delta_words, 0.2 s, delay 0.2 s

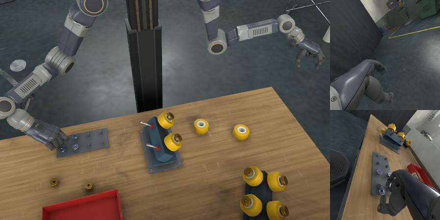R -419 854 557, 6 100 -1, 98 -6 -20, 19, tips 17 23 106, 17 71 108, 6 43 74, -10 40 66, -21 39 60. L 665 789 946, 20 97 -14, -94 23 26, 62, tips 15 -8 124, 24 -85 125, 6 -85 125, -10 -40 67, -21 -39 59. Base. Camera 870, 0 76 65, 100 0 0

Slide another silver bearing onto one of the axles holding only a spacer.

R down 7 tipaway 0 close 1i500500500m500500500r500500500l500500500 L right 0 tipaway 0 open 1t500500500i500501500m500500500r500500500l500500500
